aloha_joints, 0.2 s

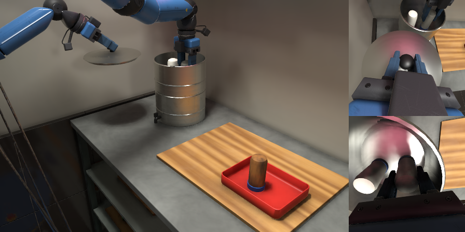R joints 2 48 36 0 -84 -165, 685 -242 218, 0 0 -100, -31 -95 0, 46. L joints -25 -1 116 8 -66 -10, 524 -20 323, 63 -43 -64, -57 -82 0, 33. Torso joints 845. Base. Camera -342 -816 614, 76 47 -45, 52 -86 -2
[-0.431, -0.022, 2.031, 0.143, -1.145, -0.176, 0.35, 0.044, 0.838, 0.621, -0.001, -1.461, -2.874, 0.48, 0.845, 0.000, 0.000, 0.000]

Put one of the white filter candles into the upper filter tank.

[-0.431, -0.023, 2.032, 0.143, -1.145, -0.175, 0.01, 0.044, 0.847, 0.592, -0.001, -1.442, -2.874, 0.38, 0.845, 0.000, 0.000, 0.000]
